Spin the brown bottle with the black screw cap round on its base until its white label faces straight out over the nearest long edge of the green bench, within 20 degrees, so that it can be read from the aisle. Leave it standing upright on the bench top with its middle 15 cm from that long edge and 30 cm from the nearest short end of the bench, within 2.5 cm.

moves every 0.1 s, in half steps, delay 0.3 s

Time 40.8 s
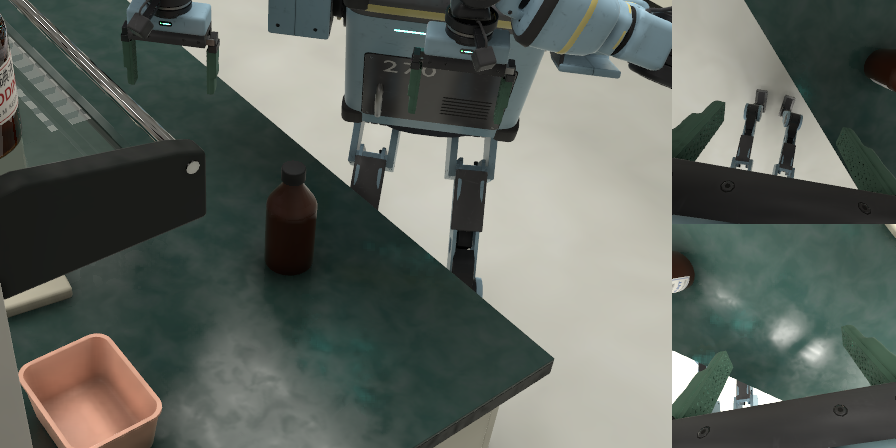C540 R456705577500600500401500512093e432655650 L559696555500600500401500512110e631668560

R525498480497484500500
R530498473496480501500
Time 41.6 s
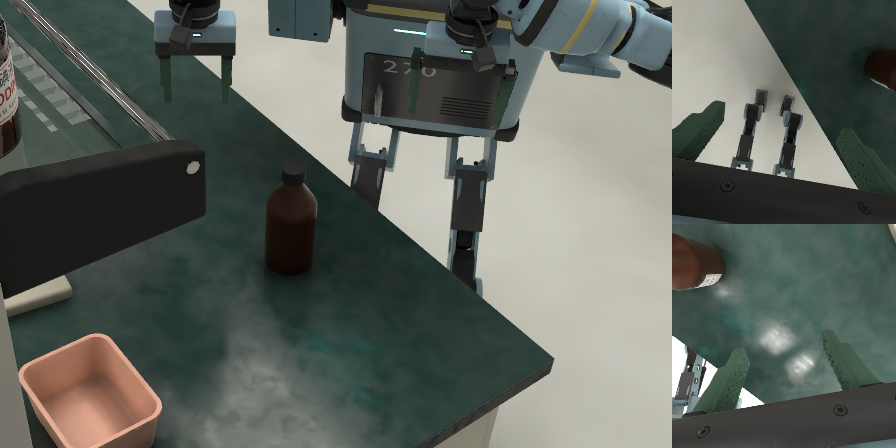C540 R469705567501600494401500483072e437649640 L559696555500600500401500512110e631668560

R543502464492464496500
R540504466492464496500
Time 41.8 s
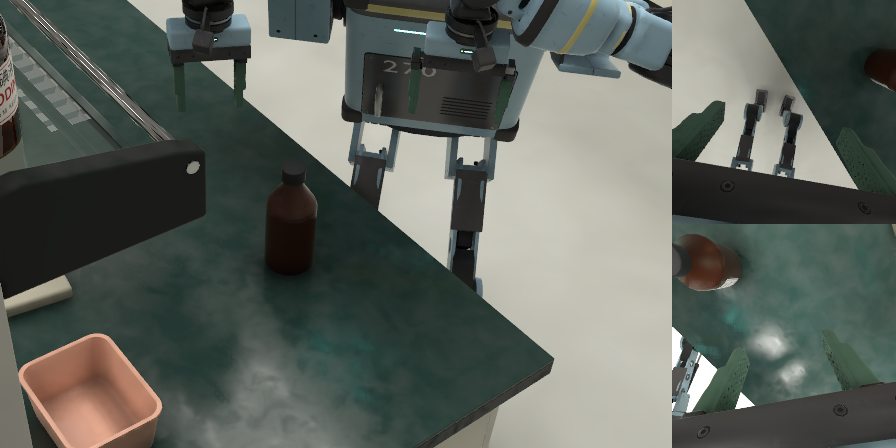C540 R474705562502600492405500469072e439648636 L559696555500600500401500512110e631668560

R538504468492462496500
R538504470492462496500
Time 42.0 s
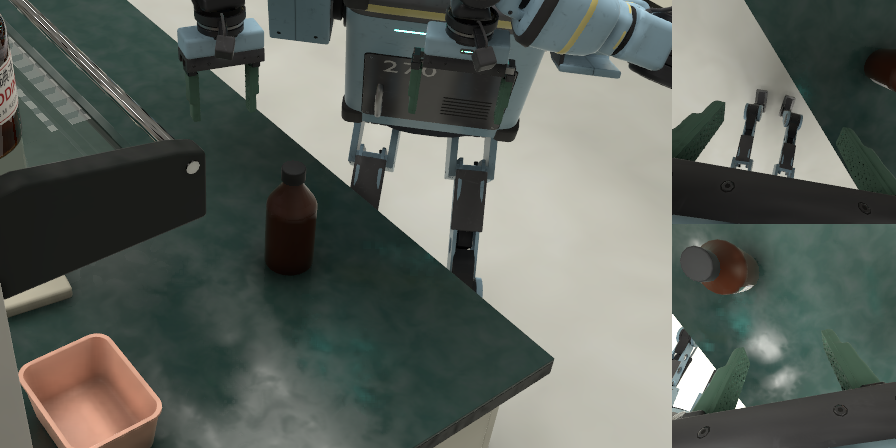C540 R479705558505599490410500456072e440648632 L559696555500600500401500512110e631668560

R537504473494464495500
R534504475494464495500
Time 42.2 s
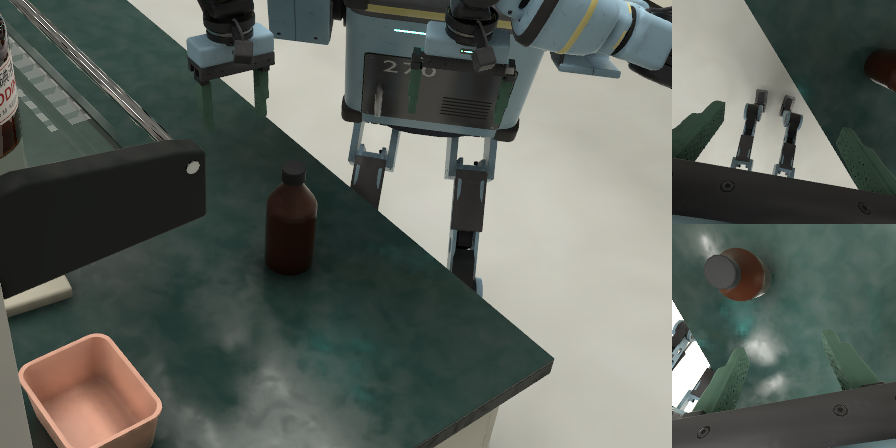C540 R483705555508599488417500444072e441648629 L559696555500600500401500512110e631668560

R531506478494462492500
R530508481494462492500
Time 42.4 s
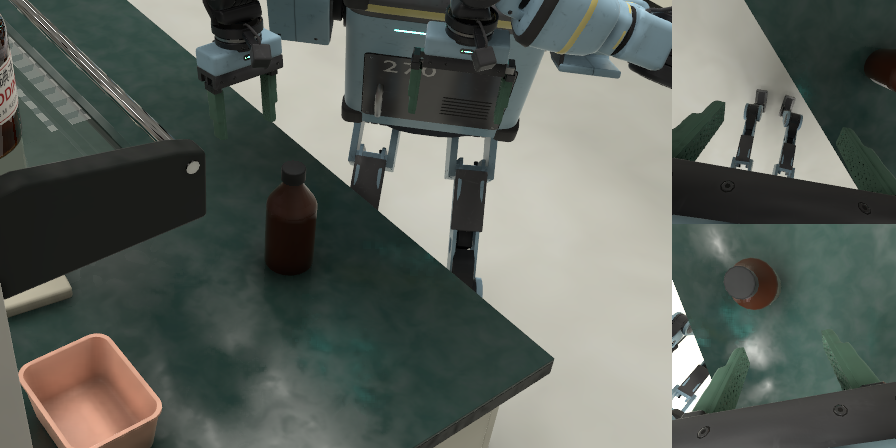C540 R487706552511599487426500433072e442648625 L559696555500600500401500512110e631668560

R527508483495464494500
R524508485495464494500
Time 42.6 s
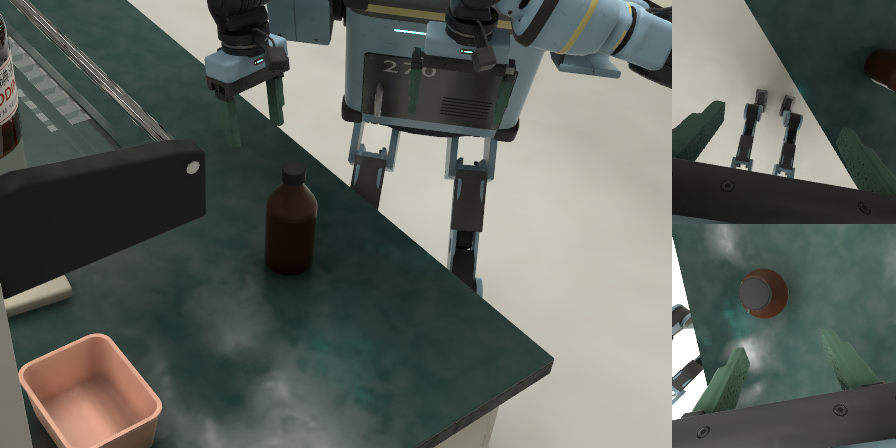C540 R491706549516598487436500423072e442650623 L559696555500600500401500512110e631668560

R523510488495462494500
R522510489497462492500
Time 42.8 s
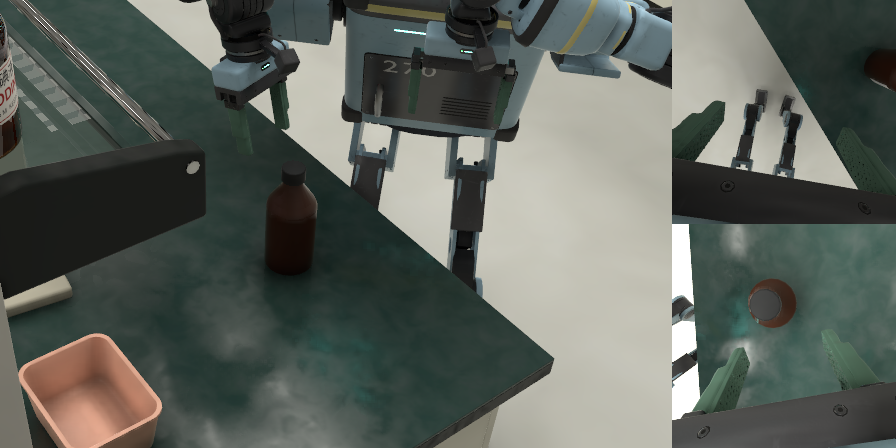C540 R494707547520597488447500415072e442651620 L559696555500600500401500512110e631668560

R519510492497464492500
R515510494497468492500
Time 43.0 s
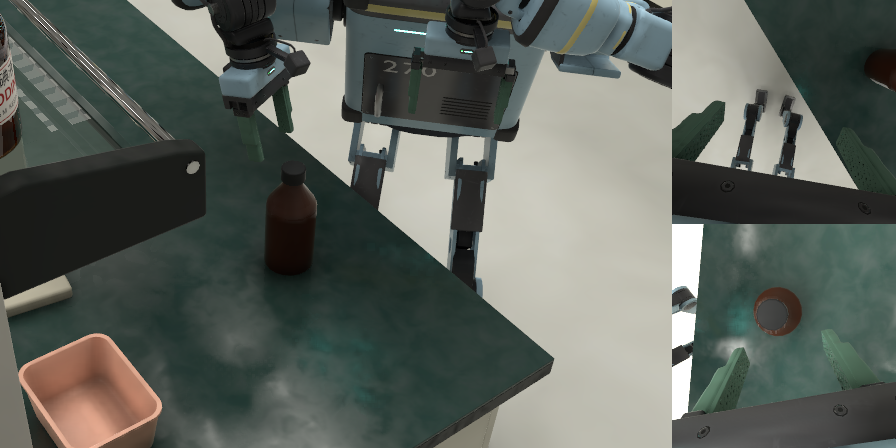C540 R496708546524597489459500409072e442653618 L559696555500600500401500512110e631668560

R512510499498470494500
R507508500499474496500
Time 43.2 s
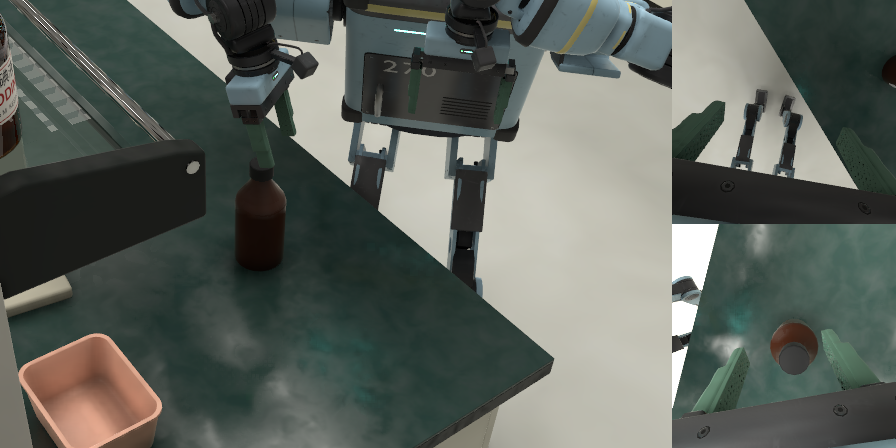C540 R498709545528596492472500404072e442655615 L559696555500600500401500512110e631668560

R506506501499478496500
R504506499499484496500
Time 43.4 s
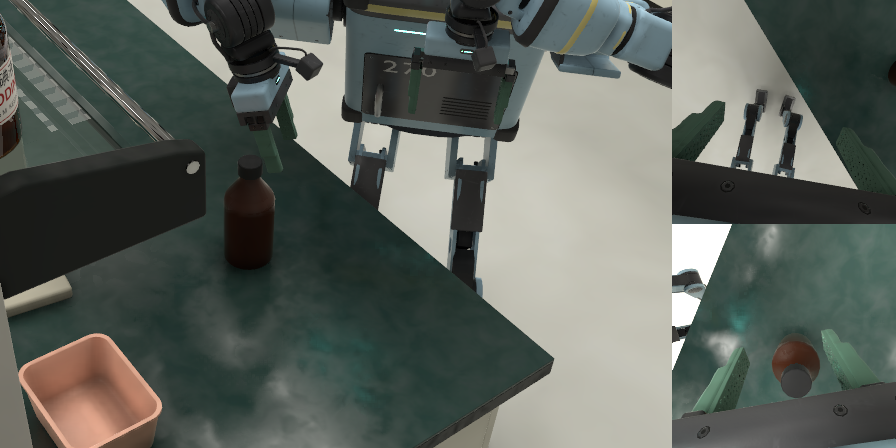C540 R500710545531595495483500401072e442657614 L559696555500600500401500512110e631668560

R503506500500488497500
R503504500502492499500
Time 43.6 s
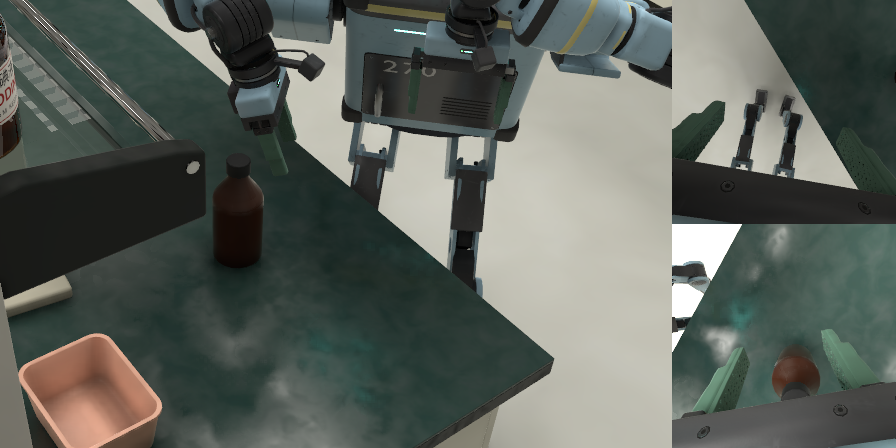C540 R500711545532595497492500400072e442658612 L559696555500600500401500512110e631668560

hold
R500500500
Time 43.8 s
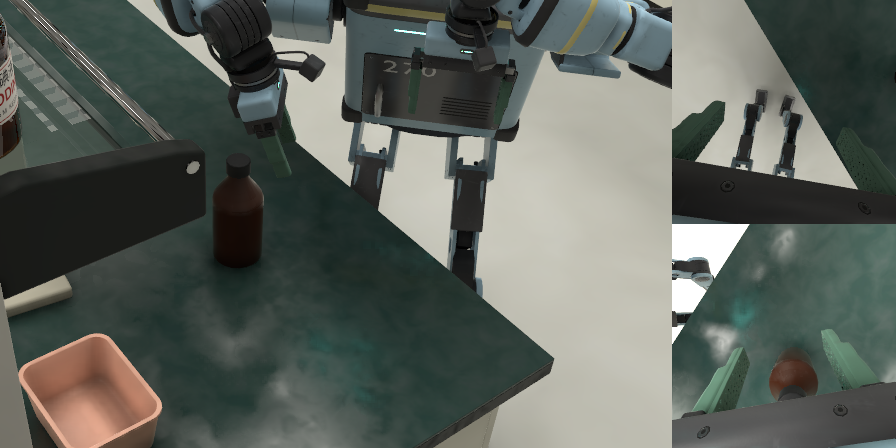C540 R500712545534594499497500400072e442659612 L559696555500600500401500512110e631668560

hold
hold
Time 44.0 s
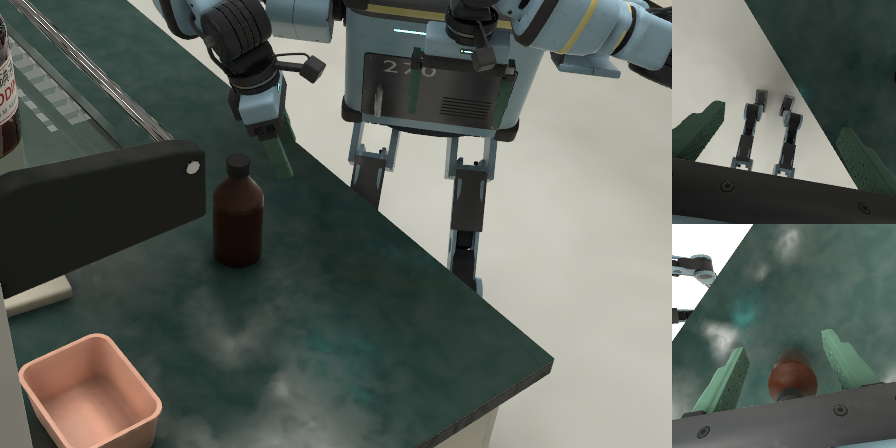C540 R501712545534594500498500400072e442659611 L559696555500600500401500512110e631668560

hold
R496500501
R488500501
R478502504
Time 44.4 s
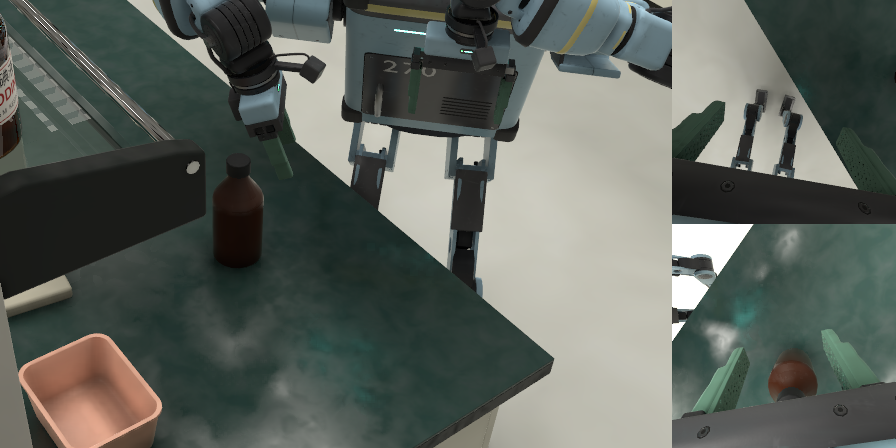C540 R501712545534594500498500400072e442659611 L559696555500600500401500512110e631668560

R471502504
R462502505
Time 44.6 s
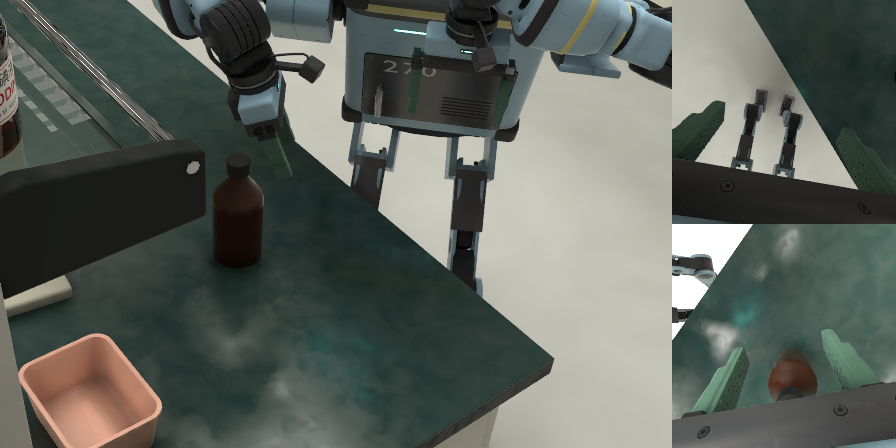C540 R500712545534594500498500400072e442659612 L559696555500600500401500512110e631668560

R455502506
R453502507
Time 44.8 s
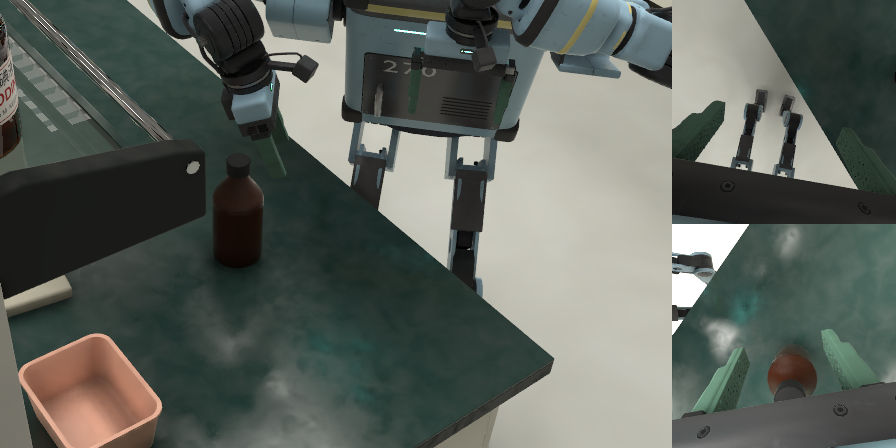C540 R497712546534594500498500400072e440660613 L559696555500600500401500512110e631668560

R456502507
R460504506500500500500
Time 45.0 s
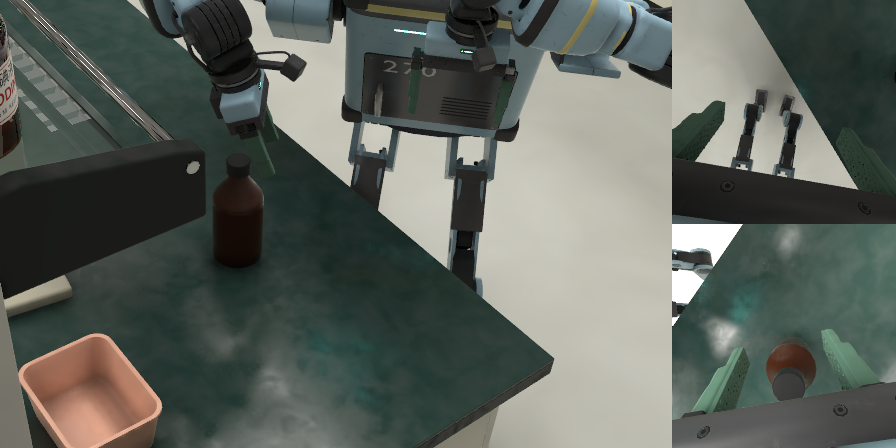C540 R492712546534594499498500400072e438662615 L559696555500600500401500512110e631668560

R466502505
R475502503
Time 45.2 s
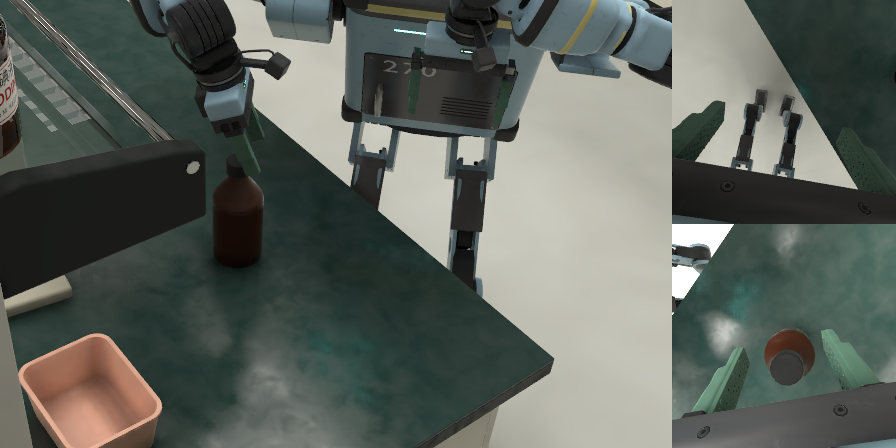C540 R487712547534594499498500400072e436663617 L559696555500600500401500512110e631668560

R484500502
hold
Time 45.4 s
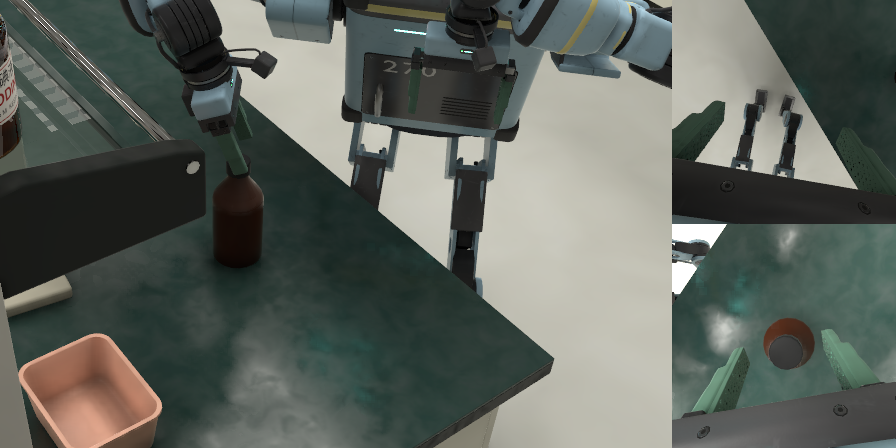C540 R483713547534594499498500400072e435664619 L559696555500600500401500512110e631668560

hold
hold
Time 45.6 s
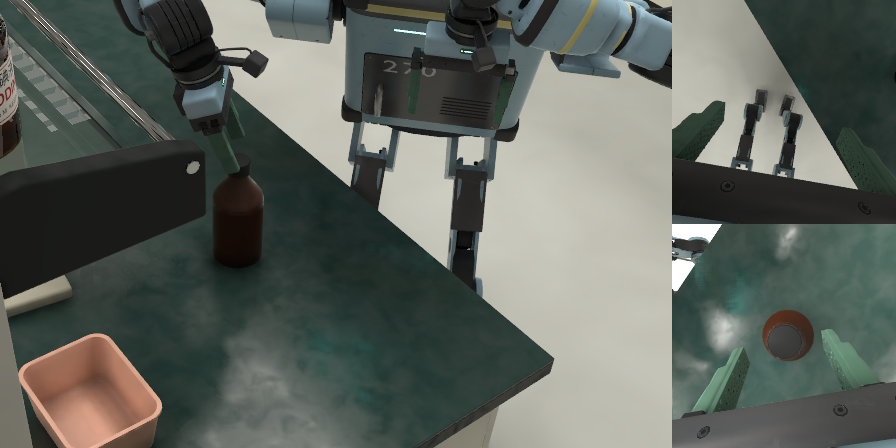C540 R481713548534594499498500400072e434665620 L559696555500600500401500512110e631668560

R502504499
R504510499
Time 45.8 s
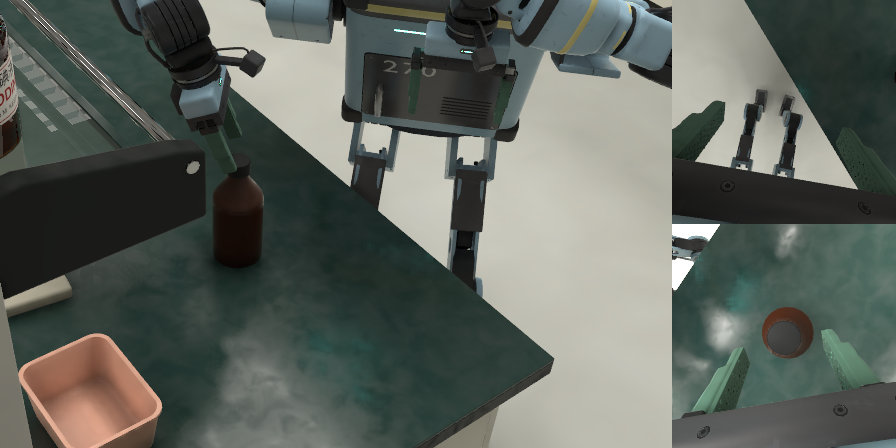C540 R481713548534594499498500400072e434665620 L559696555500600500401500512110e631668560

R507520500
R508526501
R508528501
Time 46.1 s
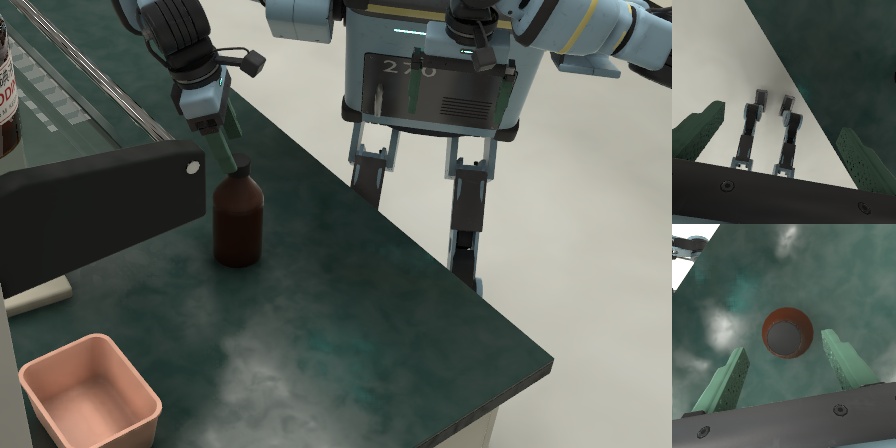C540 R481713548534594499498500400072e434665620 L559696555500600500401500512110e631668560

R510528500
R508520501
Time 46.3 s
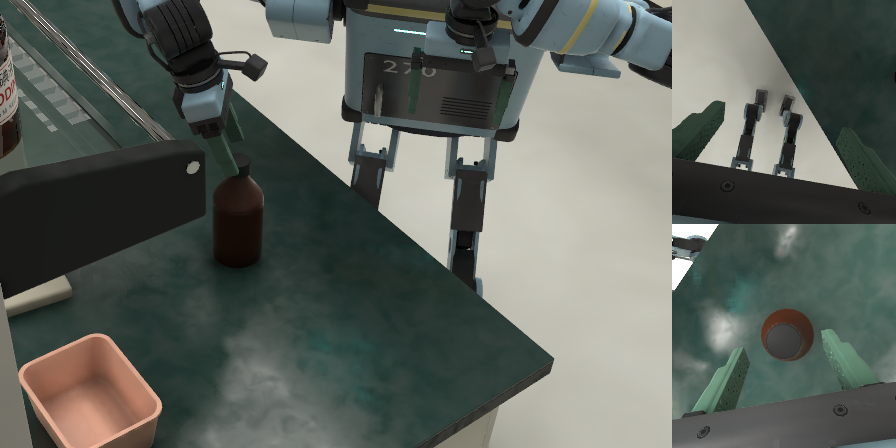C540 R482716548534594499498500400072e434665619 L559696555500600500401500512110e631668560

R506512501
R503506500
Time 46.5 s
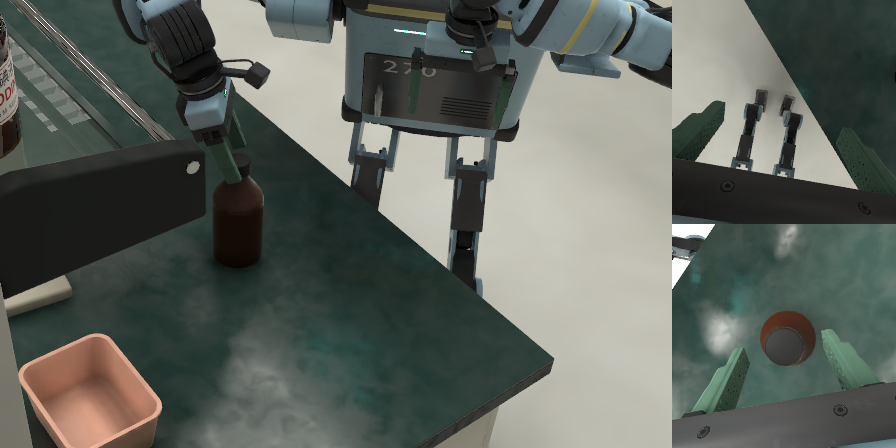C540 R483719548534594499498500400072e434666619 L559696555500600500401500512110e631668560

hold
hold
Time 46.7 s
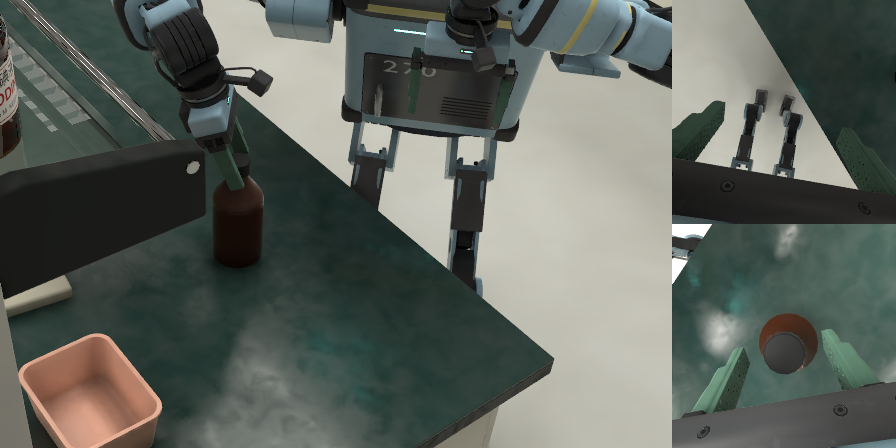C540 R484721548534594499498500400072e434667619 L559696555500600500401500512110e631668560

hold
R500500500500500500460
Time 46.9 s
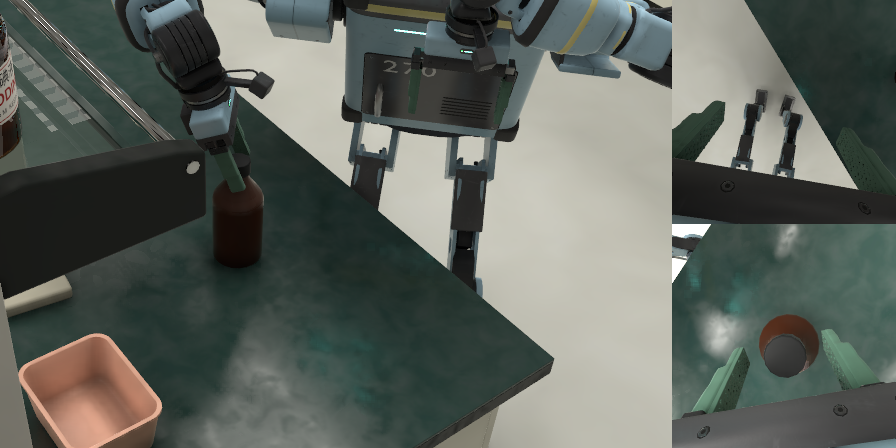C540 R484721548534594499498500400072e434667618 L559696555500600500401500512110e631668560

R500500500500500500460
R500500500500500500460
R500500500500500500460
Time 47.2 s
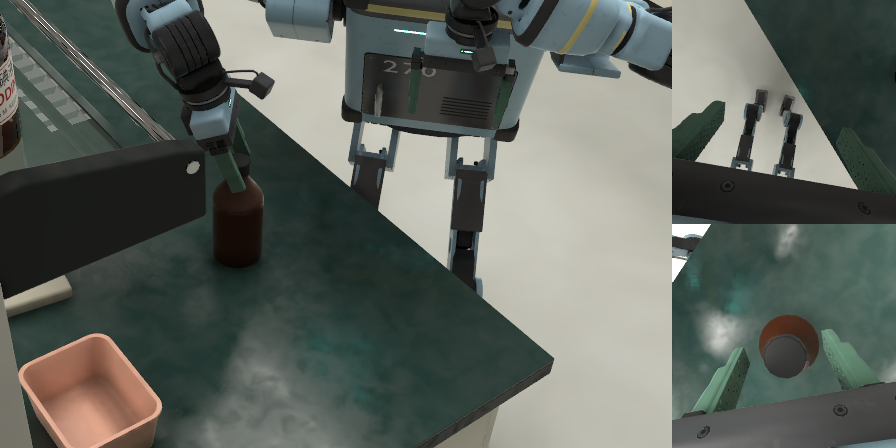C540 R484721548534594499498500400072e434667618 L559696555500600500401500512110e631668560

R500500500500500500460
hold
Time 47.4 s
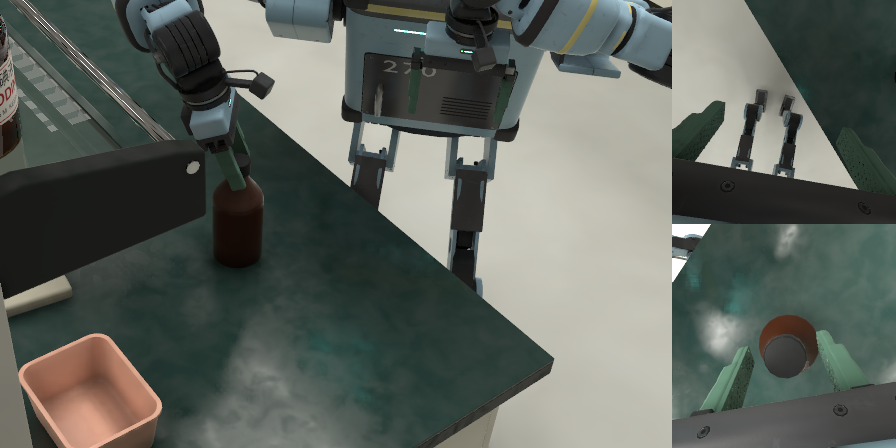C540 R484721548534594499498500400048e434667618 L559696555500600500401500512110e631668560

hold
hold
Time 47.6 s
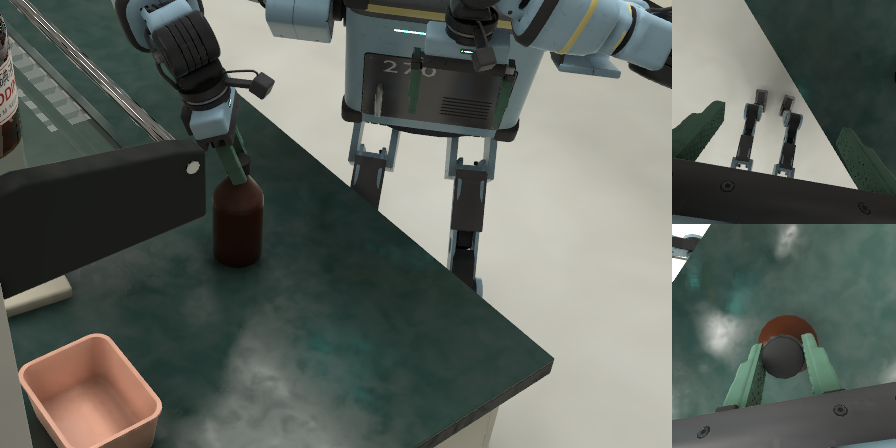C540 R484721548534594499498500400036e434667618 L559696555500600500401500512110e631668560

R500500500500502500500
R500500500500504500500
R500500500500510500500
R500500500499514498500
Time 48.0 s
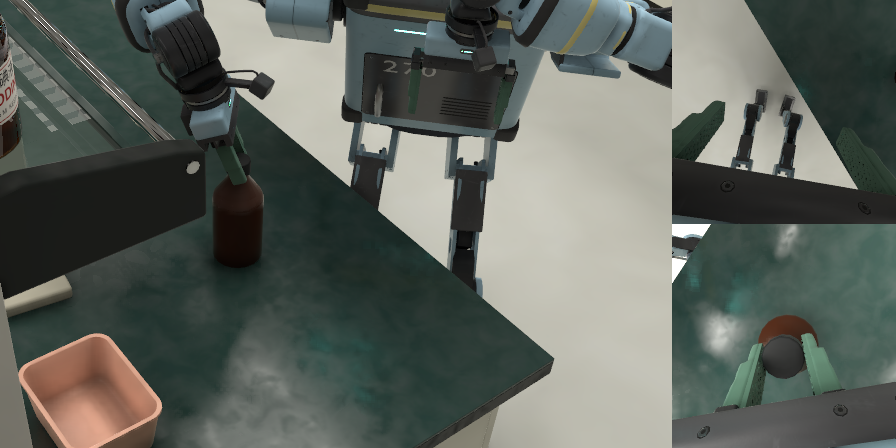C540 R484721548534594499498500400035e434667618 L559696555500600500401500512110e631668560

R500500500499520498500
R502500499499526498500
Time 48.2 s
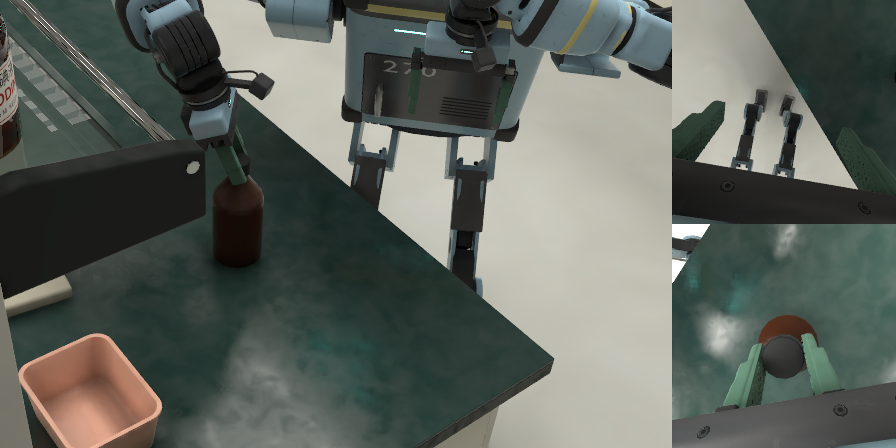C540 R484721548534594499495500400035e434666619 L559696555500600500401500512110e631668560

R500498497498528501500
R500498497498530501500
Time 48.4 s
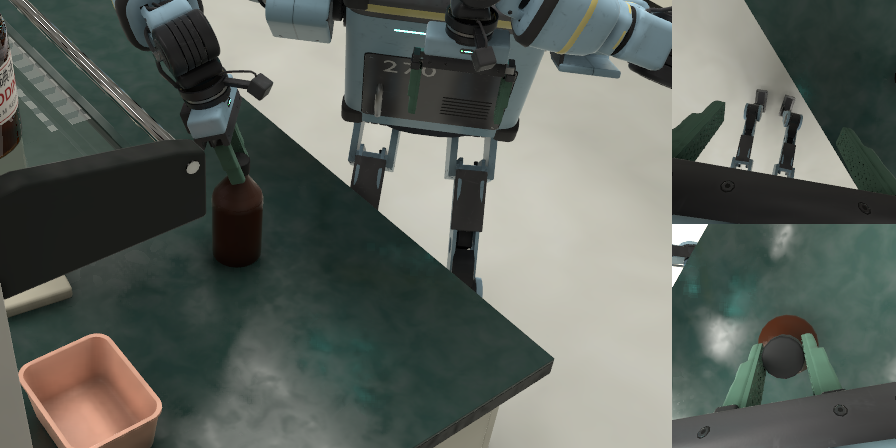C540 R484721548534594496488501401036e433666620 L559696555500600500401500512110e631668560

R500498497498532501500
R499498498500532500500
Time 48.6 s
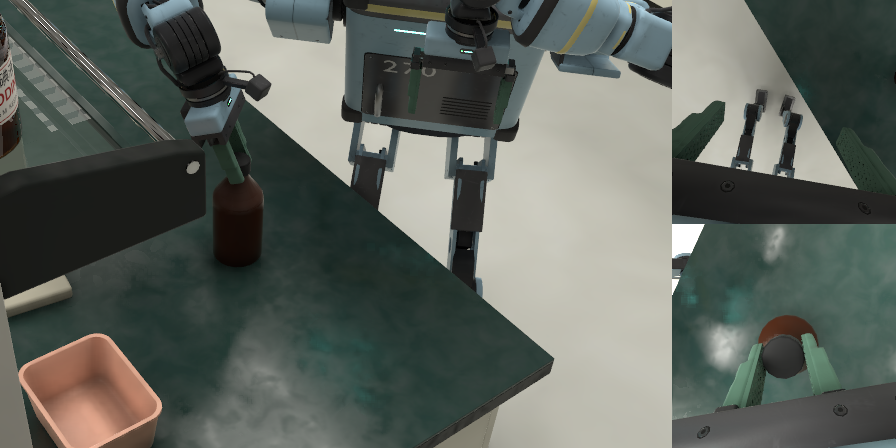C540 R484721548533594493477501403036e433666621 L559696555500600500401500512110e631668560

R499498498500530500500
R499498498500530500500
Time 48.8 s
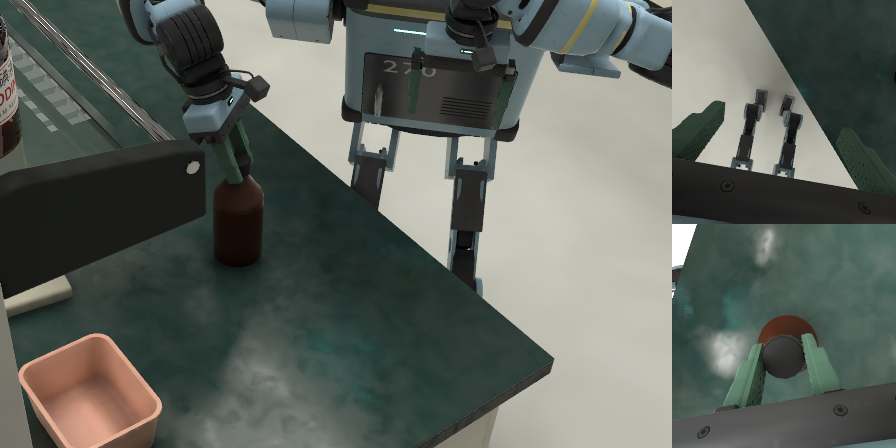C540 R484721548532594489466500406036e432665623 L559696555500600500401500512110e631668560

R499498498500532500500
R499498498500532500500
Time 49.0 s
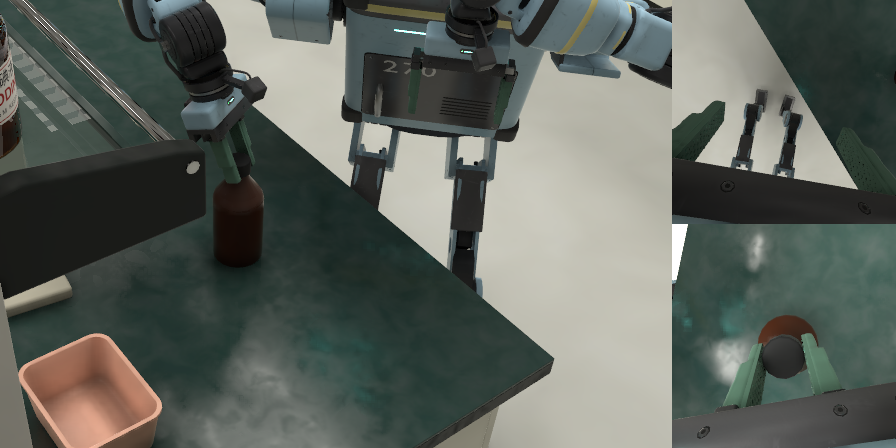C540 R484721547531594485455500410036e432665624 L559696555500600500401500512110e631668560

R498498501500530500500
R498498501500530500500
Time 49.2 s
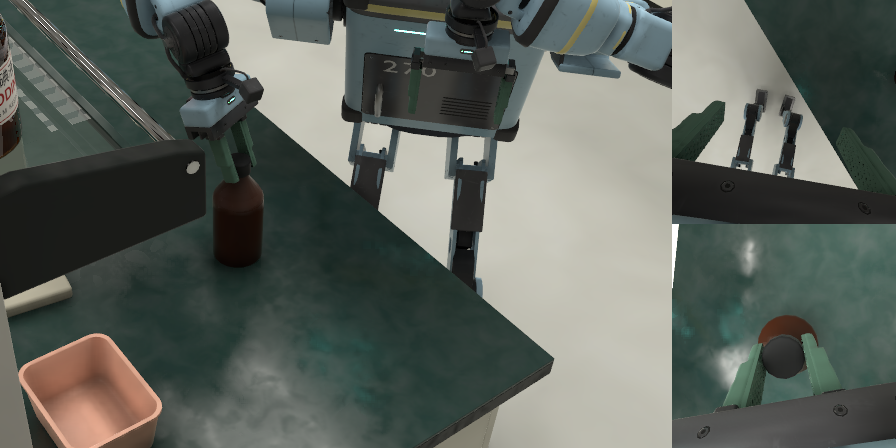C540 R484721547529594481445500416036e432664625 L559696555500600500401500512110e631668560

R498498501500532500500
R499498498500532500500
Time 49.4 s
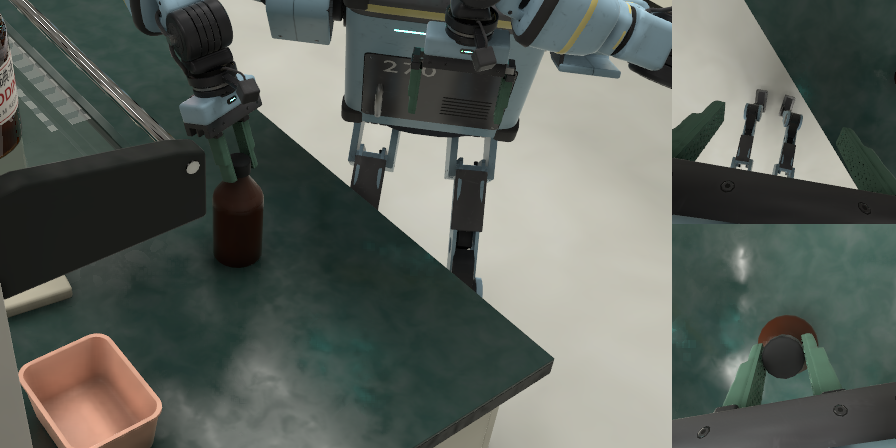C540 R484721547526594478436500423036e432663626 L559696555500600500401500512110e631668560

R499498498500528500500
R499498498500526500500
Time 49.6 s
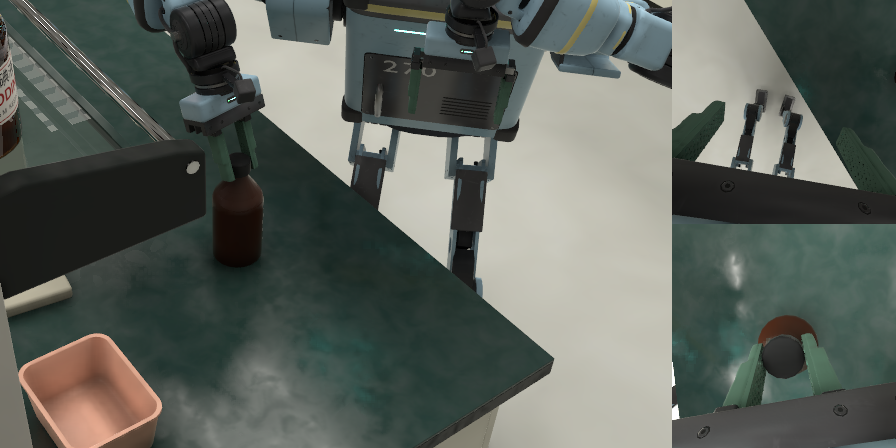C540 R484721547524594475427500431036e432662627 L559696555500600500401500512110e631668560

R498498501501522502500
R498498501500518500500
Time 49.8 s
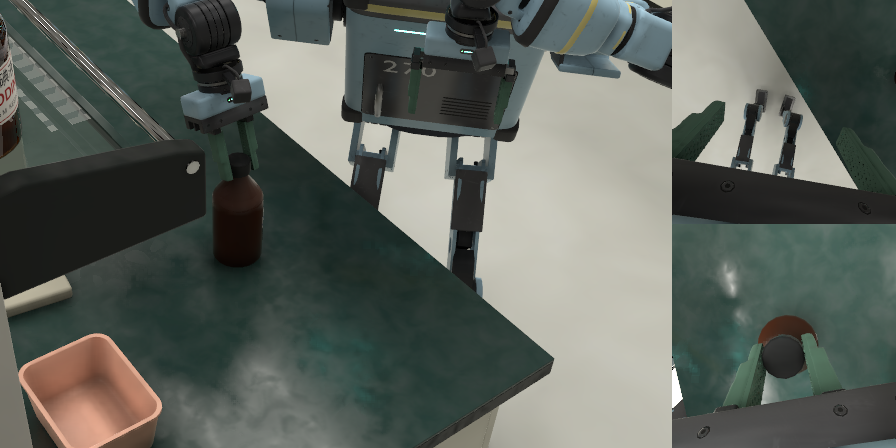C540 R484721547521594473420500440036e433660628 L559696555500600500401500512110e631668560

R500498500500512500500
R500498500500506500500
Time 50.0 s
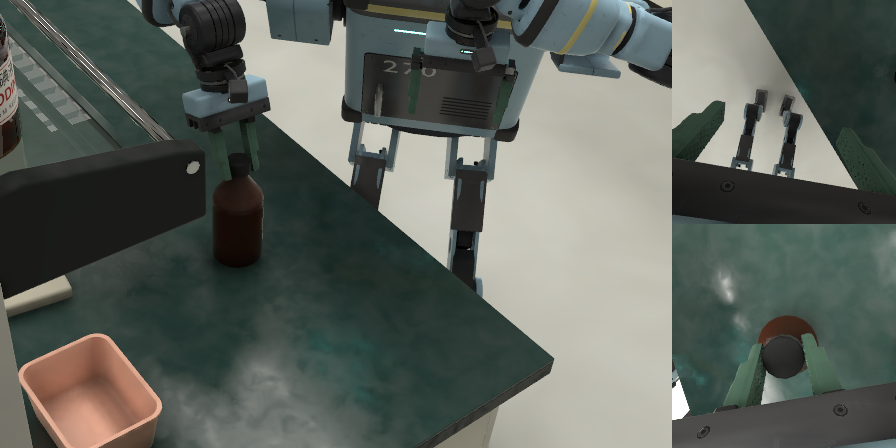C540 R484721547518594471415500447036e434659628 L559696555500600500401500512110e631668560

hold
hold
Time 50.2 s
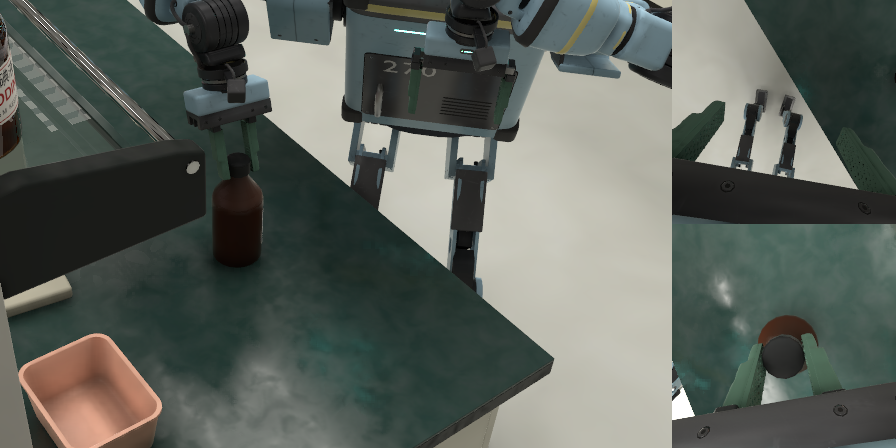C540 R484721547517594470413500451036e434658628 L559696555500600500401500512110e631668560

hold
hold
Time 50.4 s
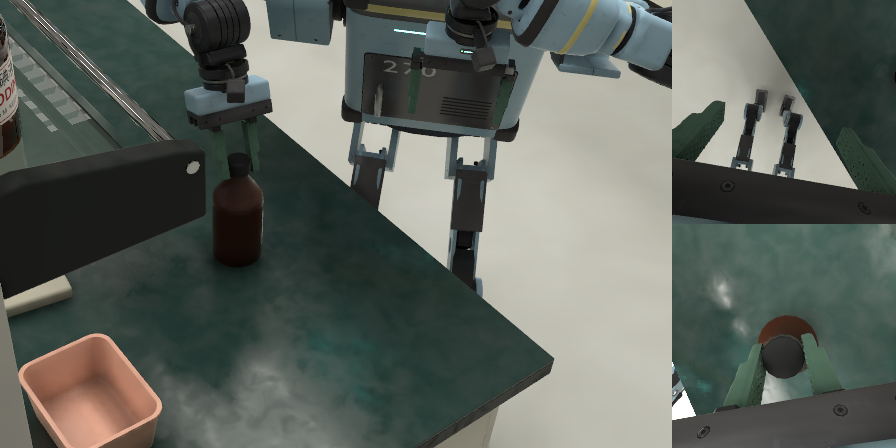C540 R483721547517594470412500452035e434658628 L559696555500600500401500512110e631668560

R500496500
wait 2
R500494500
R500490500
R503486500
R504480499
R507480500
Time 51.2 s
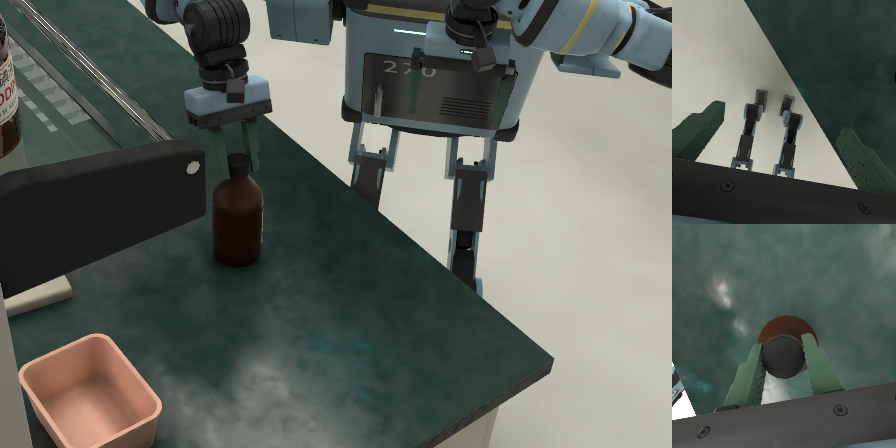C540 R483721547517594470412500452035e434658628 L559696555500600500401500512110e631668560

R513476498
R519480496
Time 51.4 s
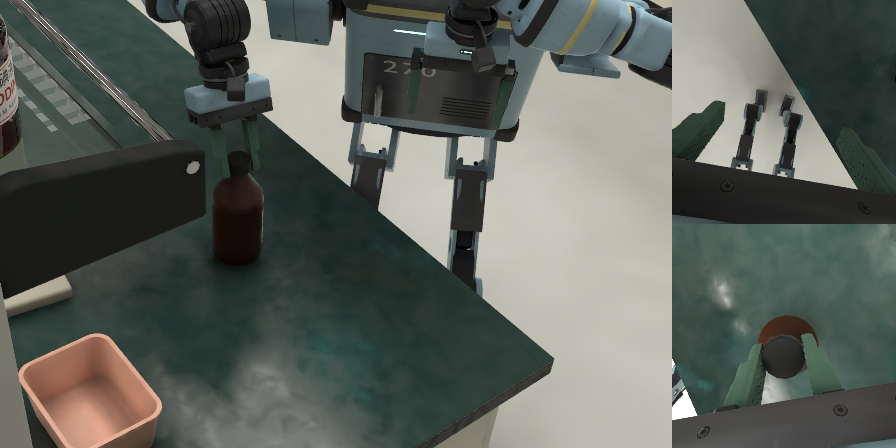C540 R484720547517594470413500452035e435657628 L559696555500600500401500512110e631668560

R525484494
R533492494
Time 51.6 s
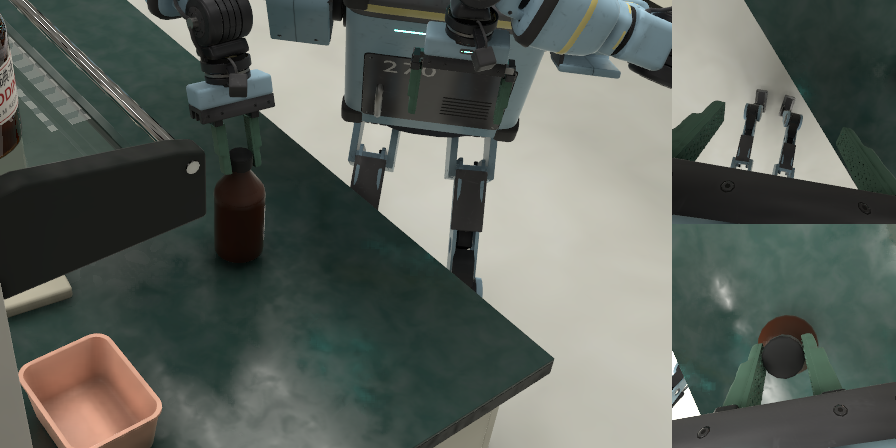C540 R485718546517594470413500452035e435656628 L559696555500600500401500512110e631668560

R536494492
R540496491
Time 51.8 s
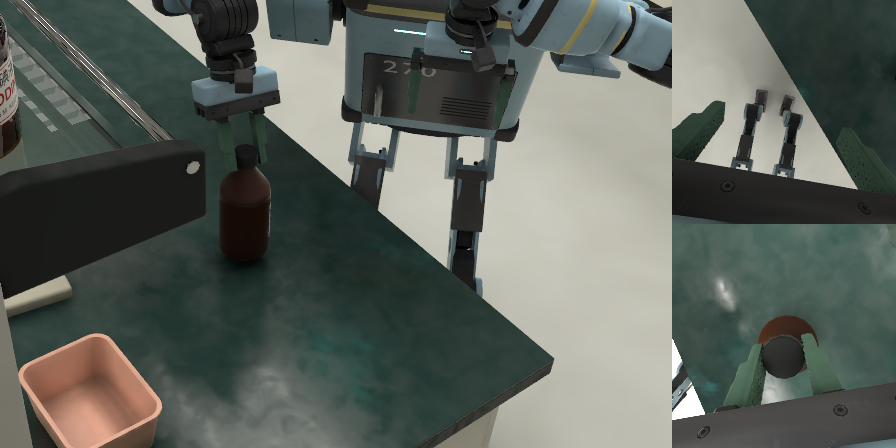C540 R488716546517594470412500452035e437655626 L559696555500600500401500512110e631668560

R542496490
R545496490
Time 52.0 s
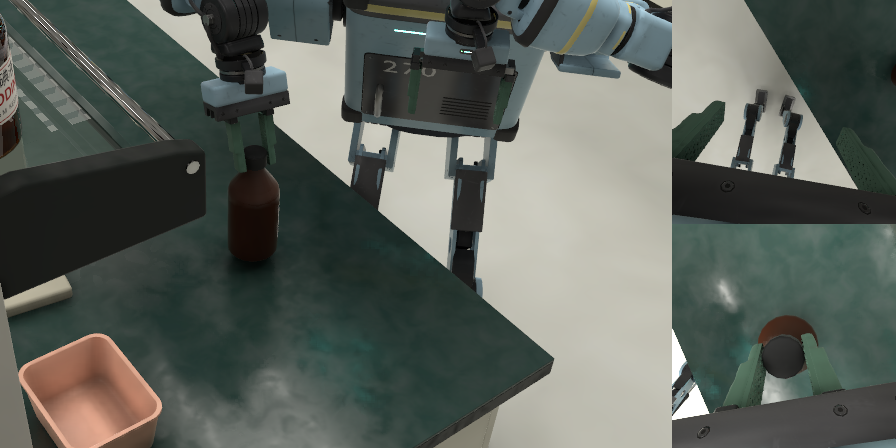C540 R491716545517594470412500452035e439653624 L559696555500600500401500512110e631668560

R545496490e526488471
R546494489e523498466
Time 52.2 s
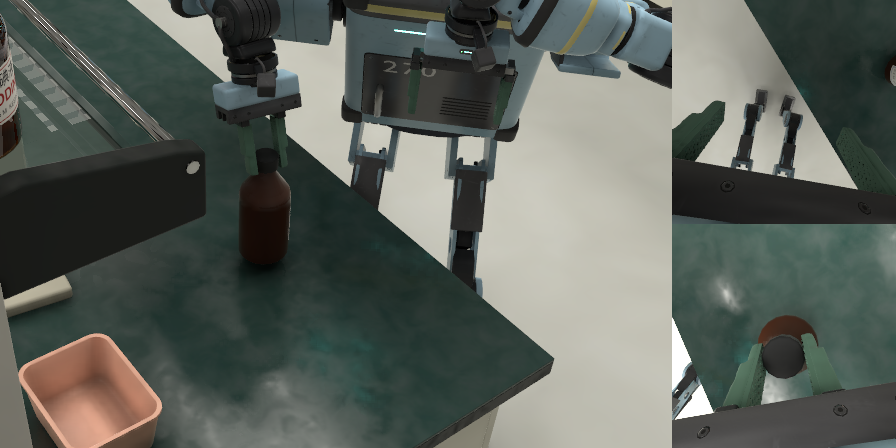C540 R496716543517594470413500452035e442651621 L559696555500600500401500512110e631668560

R546494489e519506464
R545496487e518510463
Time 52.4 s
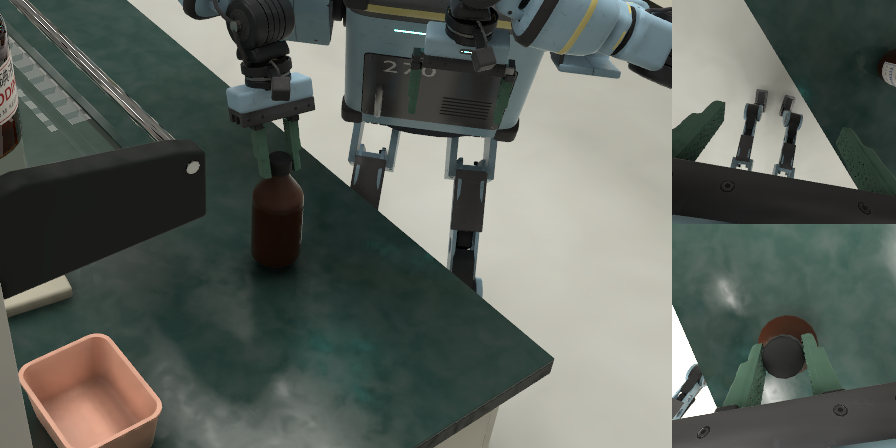C540 R501717542517594470412500452035e445650618 L559696555500600500401500512110e631668560

R545496487e518512463
R543494488e517512466
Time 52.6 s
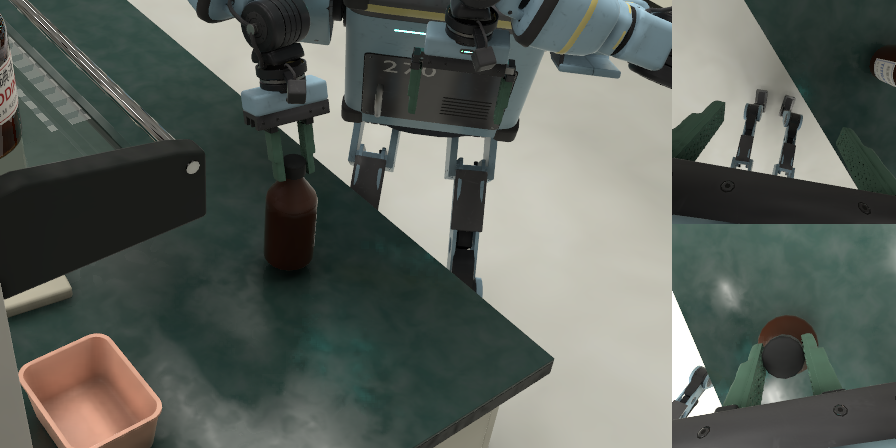C540 R506716541516594470412500452035e447650614 L559696555500600500401500512110e631668560

R542494490e517514466
R537496490e515516469
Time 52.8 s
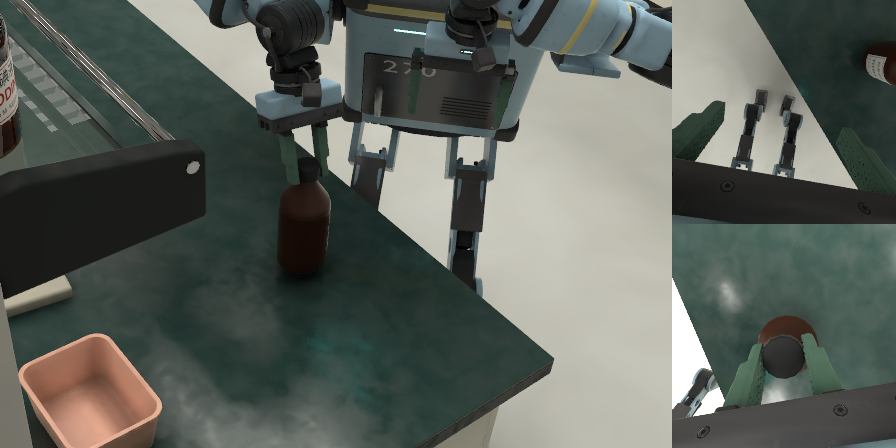C540 R511717539516594470412500452035e449651610 L559696555500600500401500512110e631668560

R536496492e513516471
R530498493e513514473
